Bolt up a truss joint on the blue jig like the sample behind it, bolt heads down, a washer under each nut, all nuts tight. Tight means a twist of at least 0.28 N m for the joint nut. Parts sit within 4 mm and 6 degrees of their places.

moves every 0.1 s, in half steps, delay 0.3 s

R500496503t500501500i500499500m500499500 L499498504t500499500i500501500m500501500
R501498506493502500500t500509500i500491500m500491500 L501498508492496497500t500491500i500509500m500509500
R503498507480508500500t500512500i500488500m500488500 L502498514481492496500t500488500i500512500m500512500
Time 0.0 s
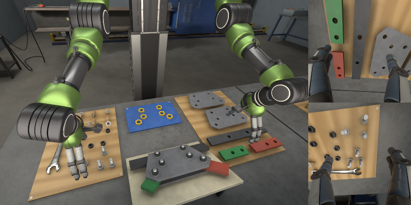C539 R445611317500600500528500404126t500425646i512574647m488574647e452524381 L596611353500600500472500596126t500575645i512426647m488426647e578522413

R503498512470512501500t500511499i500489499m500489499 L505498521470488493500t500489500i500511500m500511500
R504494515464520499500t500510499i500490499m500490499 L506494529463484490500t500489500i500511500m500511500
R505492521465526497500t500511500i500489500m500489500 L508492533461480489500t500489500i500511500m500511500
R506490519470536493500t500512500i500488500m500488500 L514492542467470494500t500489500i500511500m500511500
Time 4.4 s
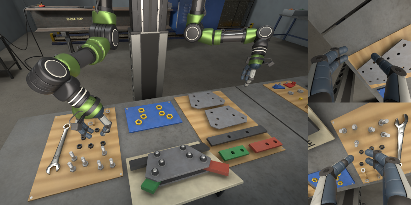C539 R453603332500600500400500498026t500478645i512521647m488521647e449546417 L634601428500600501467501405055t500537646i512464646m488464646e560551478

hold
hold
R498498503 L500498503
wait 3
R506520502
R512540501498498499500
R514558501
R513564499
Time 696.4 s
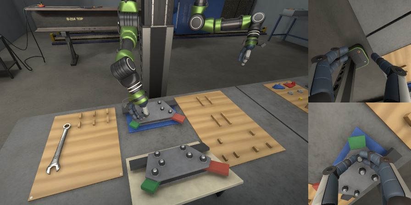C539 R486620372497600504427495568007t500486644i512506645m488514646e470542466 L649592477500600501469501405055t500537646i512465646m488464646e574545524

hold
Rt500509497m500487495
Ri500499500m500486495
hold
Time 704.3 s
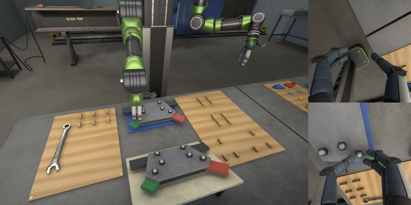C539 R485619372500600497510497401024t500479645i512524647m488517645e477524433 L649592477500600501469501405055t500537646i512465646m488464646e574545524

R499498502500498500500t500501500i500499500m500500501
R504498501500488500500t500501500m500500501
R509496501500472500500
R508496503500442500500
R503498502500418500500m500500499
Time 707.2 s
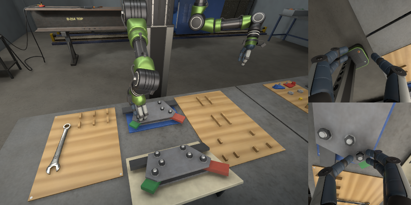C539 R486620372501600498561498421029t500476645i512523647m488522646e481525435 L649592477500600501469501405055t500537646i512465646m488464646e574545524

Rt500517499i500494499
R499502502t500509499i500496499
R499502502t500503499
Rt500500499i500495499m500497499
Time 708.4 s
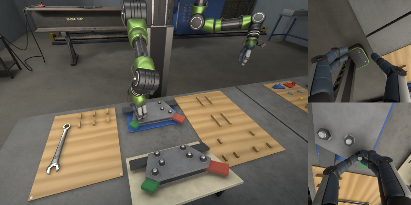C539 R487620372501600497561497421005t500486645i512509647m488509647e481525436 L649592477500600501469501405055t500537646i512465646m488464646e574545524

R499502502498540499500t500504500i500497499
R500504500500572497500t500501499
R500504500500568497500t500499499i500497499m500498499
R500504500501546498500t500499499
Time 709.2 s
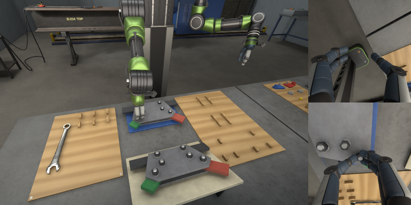C539 R487620373501600497531497405004t500486645i512508647m488508646e479523432 L649592477500600501469501405055t500537646i512465646m488464646e574545524

Ri500499500
hold
Ri500500499
hold
hold
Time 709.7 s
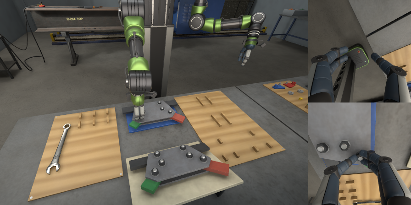C539 R487620373501600498529497404004t500487645i512508647m488508647e479522431 L649592477500600501469501405055t500537646i512465646m488464646e574545524

R499502502498538499500i500499500
R499502502497572500500
R499502502500570500500m500499500
R498502503500546500500
hold
Rt500504499m500498500
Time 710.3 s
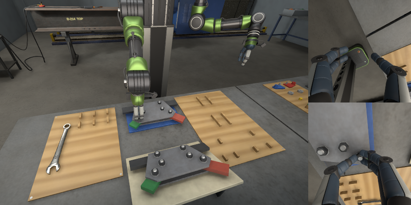C539 R487620373500600497514497401005t500487645i512509646m488509647e478522432 L649592477500600501469501405055t500537646i512465646m488464646e574545524

Rt500506499i500501501m500497500
Rt500504499m500497500
Rt500505498m500496500
Rt500510498i500496498m500491497
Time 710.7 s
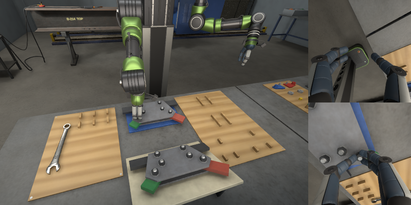C539 R487620372500600497495497400005t500486646i512507646m488509647e476523432 L649592477500600501469501405055t500537646i512465646m488464646e574545524

Rt500514496i500494495m500488493
Rt500519495i500491493m500484490
Ri500491493m500486490
Rt500508497i500493497m500490494
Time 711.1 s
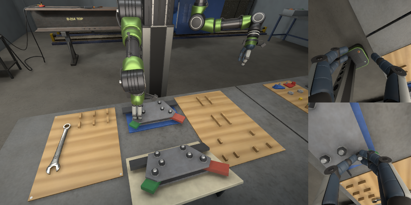C539 R487620373500600497494497400003t500487647i512507646m488508647e476523432 L649592477500600501469501405055t500537646i512465646m488464646e574545524

Rt500508495i500495500m500492497
Rt500507495i500496501m500494499
Rt500510493i500496502m500495501
Rt500513492i500498503m500496502
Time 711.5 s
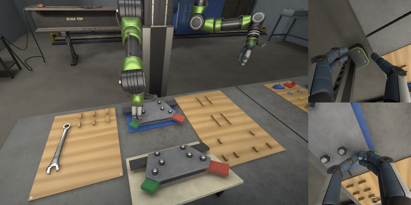C539 R487620373500600497494497400000t500489647i512505643m488505643e476523432 L649592477500600501469501405055t500537646i512465646m488464646e574545524

Rt500517491i500499504m500498503
Rt500520491i500500503m500499502
Rt500517495i500501501m500500499
Rt500518496i500503499m500501498
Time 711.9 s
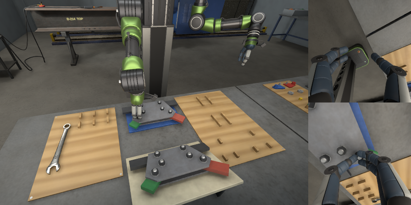C539 R487619372500600497494497400000t500491643i512503645m488503645e476523433 L649592477500600501469501405055t500537646i512465646m488464646e574545524

hold
Rt500495502i500497496m500497496
Rt500489503i500493494m500493495
R497514493498516499500t500484503i500489492m500489493
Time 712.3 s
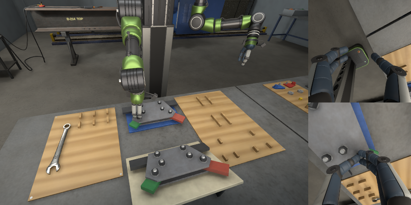C539 R487619374500600497494497400000t500495644i512507646m488507646e476523433 L649592477500600501469501405055t500537646i512465646m488464646e575545524

R498514499500538500500t500484503i500490493m500488493
R499516504500542500500t500485504i500496499m500488495
R500514507500532500500t500488505i500502503m500498501
Rt500493507i500505505m500503504
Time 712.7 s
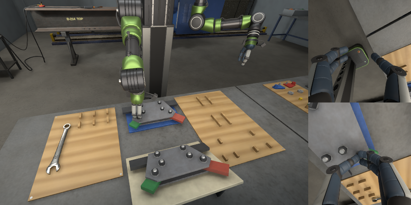C539 R487619372500600497493497400000t500491645i512503642m488505643e476523432 L649592477500600501469501405055t500537646i512465646m488464646e575545524

Rt500500505i500507506m500507505
Rt500502502i500512508m500514507
Rt500501501i500508505
Ri500505503
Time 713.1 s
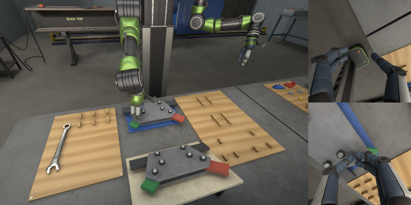C539 R487619372499600497474497404003t500479650i512500641m488498641e475524433 L649592477500600501469501405055t500537646i512465646m488464646e574545524

Rt500499501i500498499m500501501
Rt500498502i500495498m500496499
Rt500498502m500494498
Rt500498502i500497498m500494498
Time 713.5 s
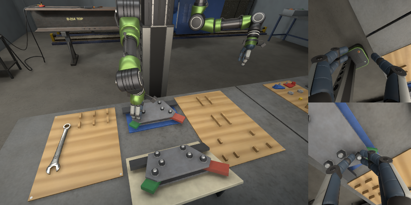C539 R487619372499600498474497404012t500480651i512509647m488510646e475524433 L649592477500600501469501405055t500537646i512465646m488464646e574545524

Rt500498501m500494497
R496514505t500509493i500507501m500504501
R496510505t500502491i500516502m500513501
R496504505t500497492i500518502m500516501
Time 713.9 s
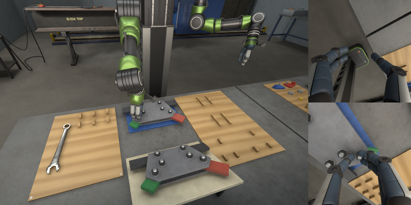C539 R487619372499600498473498404011t500478653i512505645m488508646e475523432 L649592477500600501469501405055t500537646i512465646m488464646e575545524

R498494503t500493497i500514501m500512501
R499486502i500506500m500506500
R498484503
R499486504
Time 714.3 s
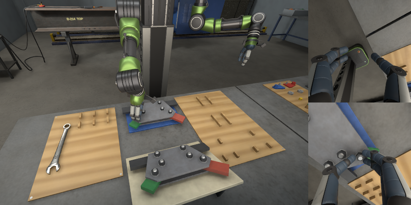C539 R487620373499600498473498404020t500481645i512517646m488518646e475524433 L649592477500600501469501405055t500537646i512465646m488464646e575546524

hold
R499496502
hold
hold
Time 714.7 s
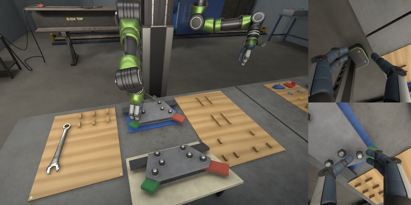C539 R486618373499600497473497404030t500476645i512523646m488523646e474526436 L649592477500600501469501405055t500537646i512465646m488464646e574545524

R499498502
hold
hold
R503488507498512499500t500501500i500499500m500499500
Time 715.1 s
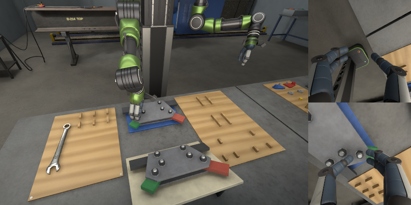C539 R486618372499600497473497404030t500476645i512523646m488524646e474526436 L649592477500600501469501405055t500537646i512465646m488464646e574545524

R505480511500526500500t500504499i500496499m500496499
R505480513500538500500t500499500i500499500m500500501
R506488516500544500500t500507498i500494499m500494499
R507494517500546500500t500499501i500501501m500500501
R507498517500548500500m500501500
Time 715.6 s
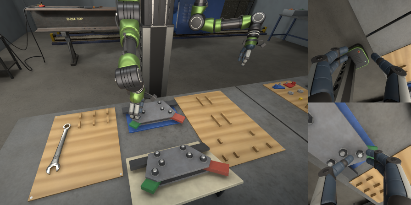C539 R487616373499600497466497406026t500478645i512521646m488522646e474529439 L649592477500600501469501405055t500537646i512465646m488464646e574545524

R508500516500548500500
R508500516498548499500
R508500516498548499500
R508498516498548499500
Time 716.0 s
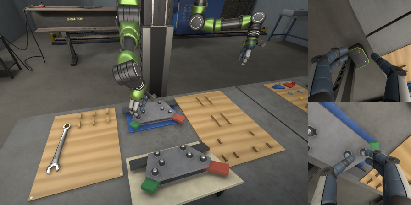C539 R488615375498600498446497416025t500478645i512521647m488521647e473531444 L649592477500600501469501405055t500537646i512465646m488464646e574545524

R510498517500548500500
R510498517500548500500
R508498516500548500500
R508500516498548499500
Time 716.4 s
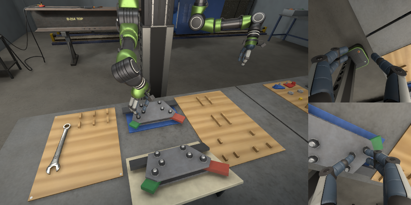C539 R490615377497600498426496433027t500477646i512522647m488522647e472535450 L649592477500600501469501405055t500537646i512465646m488464646e574545524

R508500516498548499500
R508502516498548499500
R507508515500544500500
R506516512500536500500
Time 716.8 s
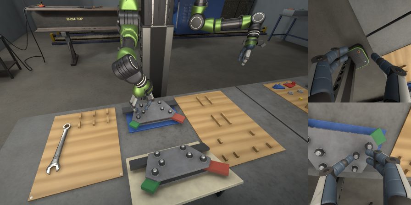C539 R491615380496600499411496455027t500477646i512522647m488522647e471538456 L649592477500600501469501405055t500537646i512465646m488464646e574545524

R505526511500524500500
R503528507
R499522504
hold
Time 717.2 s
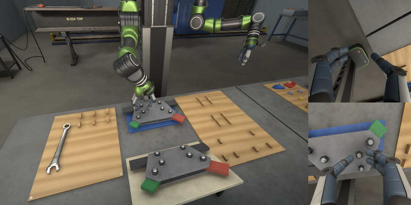C539 R492616382496600500403496478027t500477646i512522647m488522647e471540462 L649592477500600501469501405055t500537646i512465646m488464646e574545524

R499504502
hold
hold
hold
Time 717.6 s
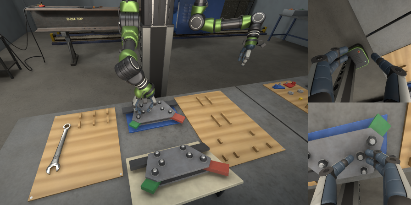C539 R493620382496600500402496483027t500477646i512522647m488522647e471540463 L649592477500600501469501405055t500537646i512465646m488464646e574545524

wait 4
R497502500498502499500t500507500i500494500m500493500
R496504499500506497500t500510500m500489500
R496506499500510497500t500505500i500494500m500493500
R496508499500520500500t500505500i500494500m500495500
R496508499500548500500t500508497i500493498m500494498
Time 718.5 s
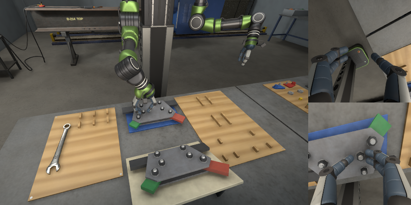C539 R493620382497600499401497484022t500480646i512519647m488519647e471540463 L649592477500600501469501405055t500537646i512465646m488464646e574545524

R496506499500572500500t500524488i500481492m500481492
R497506500500566500500t500535477i500472484m500471484
R494504501500544500500t500530480i500477487m500476487
Rt500520489i500485492m500482491
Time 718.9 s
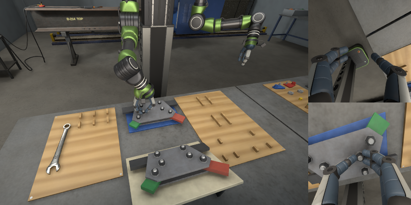C539 R493621382498600500400498494009t500486645i512513647m488513646e470541464 L649592477500600501469501405055t500537646i512465646m488464646e574545524

Rt500515493i500487494m500487494
Rt500515493i500489495m500488495
R496512502t500514493i500491496m500490496
Rt500515493i500490496
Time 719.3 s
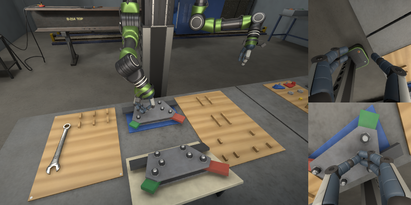C539 R493620382498600500403498523000t500494641i512506643m488506643e470542469 L649592477500600501469501405055t500537646i512465646m488464646e575545524

Rt500514493i500491496
Ri500491496
Rt500512495i500492497m500491497
Rt500511495i500493497
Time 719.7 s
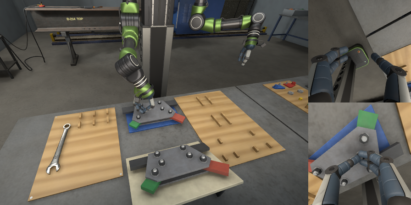C539 R493620382498600501403498523000t500494641i512506643m488506644e470542469 L649592477500600501469501405055t500537646i512465646m488464646e575545524

Rm500492496
Rt500508496i500495498m500494497
Rt500499500i500504500m500503500
Rt500487503i500513502m500513502
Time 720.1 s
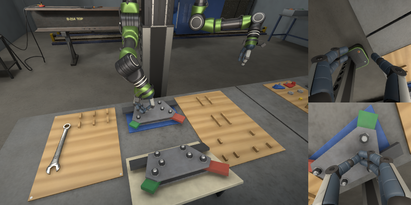C539 R493620382498600501403498523000t500494642i512506644m488506644e470542469 L649592477500600501469501405055t500537646i512465646m488464646e575545524

Rt500483504i500516503m500516503
Rt500483504
Rt500492502
hold
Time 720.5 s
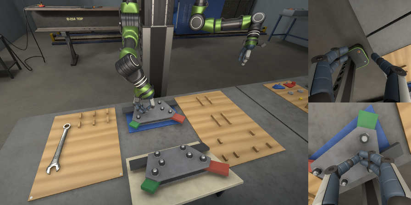C539 R493620382498600500403498523001t500491642i512510644m488510644e470542469 L649592477500600501469501405055t500537646i512465646m488464646e575545524

Rt500499501
R496502502
R496494502t500501500
R498482503500498503500
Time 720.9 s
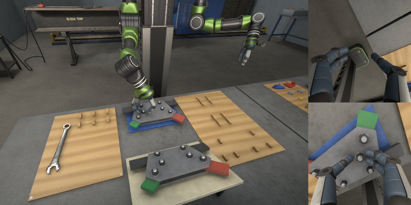C539 R492620382498600500403498523029t500476645i512522646m488522646e470542469 L649592477500600501469501405055t500537646i512465646m488464646e574545524

R498468506500496503500
R498462513499486502500
R493472527500474500500
R489484536500462500500
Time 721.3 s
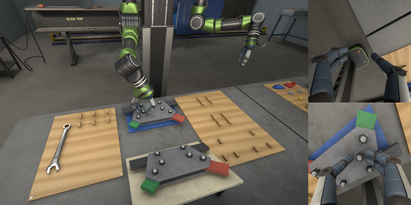C539 R492619382498600501403498523028t500477645i512522646m488522646e470542469 L649592477500600501469501405055t500537646i512465646m488464646e575545524

R487492542500456500500
R487496542500454500500
R488498543500452500500
R488506538500458500500
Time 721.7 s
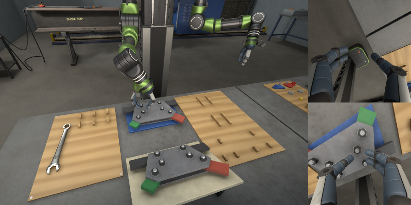C539 R491615386497600500400497509028t500477645i512522646m488522646e470543472 L649592477500600501469501405055t500537646i512465646m488464646e574545524

R489518529501468498500
R492526519
R496532509
R499526504500496500500
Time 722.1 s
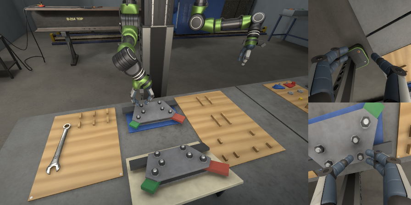C539 R489616392497600499402497482028t500477645i512522646m488522646e469544475 L649592477500600501469501405055t500537646i512465646m488464646e574545524

R500518503
hold
hold
hold
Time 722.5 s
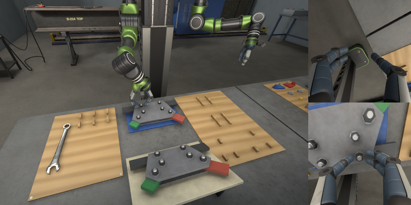C539 R489620393498600499402498479028t500477645i512522646m488522646e469544474 L649592477500600501469501405055t500537646i512465646m488464646e574545524

hold
hold
hold
hold
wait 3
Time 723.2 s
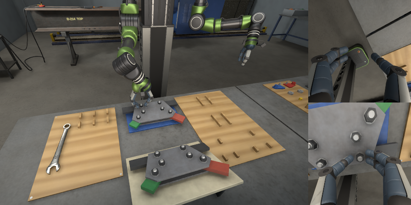C539 R489620394498600499402498478028t500477645i512522646m488522646e469544474 L649592477500600501469501405055t500537646i512465646m488464646e574545524

hold
hold
hold
hold
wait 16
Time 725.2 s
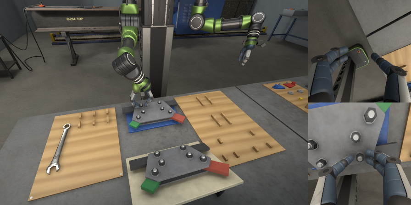C539 R489620394498600499402498478028t500477645i512522646m488522646e469544474 L649592477500600501469501405055t500537646i512465646m488464646e575545524

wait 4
R499502502500502503500t500501500i500499500m500499500
R500502503500504503500t500504500i500496500m500495500
R499502504500508503500
R498504503500520500500t500504500i500496500m500495500
R498504503500554500500t500504500i500496500m500495500
R497504500500592500500i500496500
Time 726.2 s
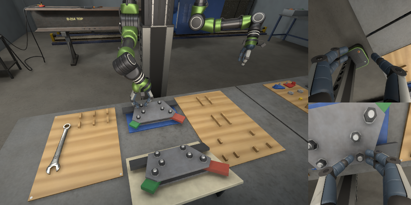C539 R489620394497600500402497479023t500479645i512520646m488519646e469544474 L649592477500600501469501405055t500537646i512465646m488464646e575545524

R497504500500620503500t500503501i500496500
R496504499499636502500t500506498i500495498m500494498
R496504499499640502500t500522489i500482492m500482492
R495506496497634500500t500531481i500474487m500474487
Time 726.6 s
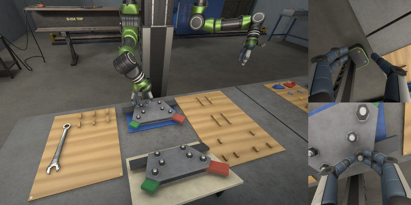C539 R489621394497600501401497510014t500483645i512516646m488514647e469545480 L649592477500600501469501405055t500537646i512465646m488464646e575545524

R496504495496600499500t500527485i500477490m500480490
R494506495496560499500t500521488i500477489m500490495
Rt500515493i500481491m500497499
Rt500512495i500484492m500497500
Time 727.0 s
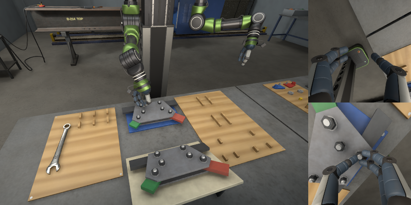C539 R490620394497600504433495574000t500493640i512512645m488498640e469545489 L649593477500600501469501405055t500537646i512465646m488464646e575545524

R497512508t500510496i500486494m500498501
Rt500509497i500487495m500498501
Rt500509497i500489495m500498501
Rt500509497i500490496m500498501
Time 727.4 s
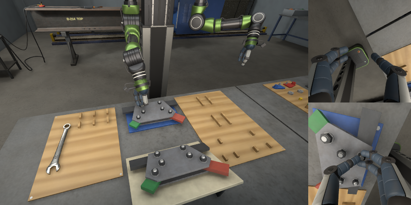C539 R489620393499600502447497585000t500493640i512511645m488501640e469545490 L649592477500600501469501405055t500537646i512465646m488464646e575545524

Rt500508497i500491496
Rm500497501
Rt500507498i500492497m500498501
Rt500506498i500493497
Rt500502499i500496498m500502502
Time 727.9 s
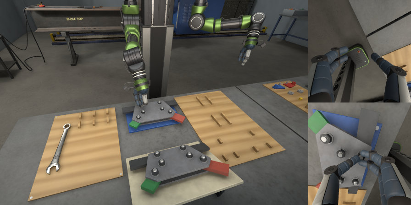C539 R489619393498600502448497585000t500492642i512511645m488504641e469545490 L649592477500600501469501405055t500537646i512465646m488464646e575545524

Rt500493502i500504500m500511504
Rt500486503i500510501m500517505
Rt500485504i500512502m500519506
Rt500489503i500511502m500523508
Rt500496501i500505501m500525509
Ri500501500m500528509
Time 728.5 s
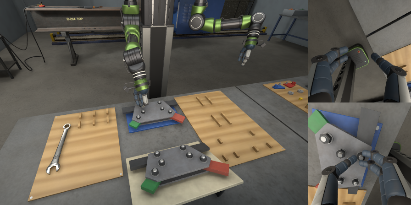C539 R489620393499600502448497585014t500480644i512518646m488506639e469545490 L649592477500600501469501405055t500537646i512465646m488464646e575545524

R496512509m500530510
R495506511i500499500m500532510
R495500511m500533509
R494488508502494501500m500533508
